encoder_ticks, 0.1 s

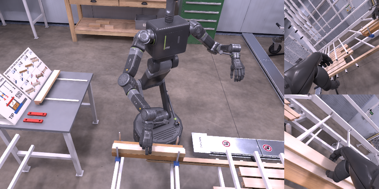R joints 43 39 -35 60 27 -59 44, 596 -452 163, -2 2 -100, 84 -53 -2, 28, tips 14 24 125, 24 67 125, 7 67 125, -10 43 56, -22 42 51. L joints 1 48 12 123 63 -63 -7, 434 313 349, 31 -14 -94, -84 42 -34, 60, tips 15 -9 124, 21 -84 125, 4 -84 125, -12 -85 122, -27 -87 109. Torso joints 389. Base. Camera 1237 -839 1261, -67 34 -66, 44 90 2
2532,2489,1646,2728,2350,1372,2545,28,14,24,125,24,67,125,7,67,125,-10,43,56,-22,42,51,2057,2598,2182,3446,2761,1330,1974,60,15,-9,124,21,-84,125,4,-84,125,-12,-85,122,-27,-87,109,389,0,0,2048

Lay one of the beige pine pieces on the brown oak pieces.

2540,2482,1645,2706,2349,1383,2538,13,19,57,112,22,52,120,5,52,119,-10,43,56,-21,41,51,2058,2598,2180,3445,2760,1330,1974,60,15,-9,124,21,-84,125,4,-84,125,-12,-85,122,-27,-87,109,389,0,0,2048
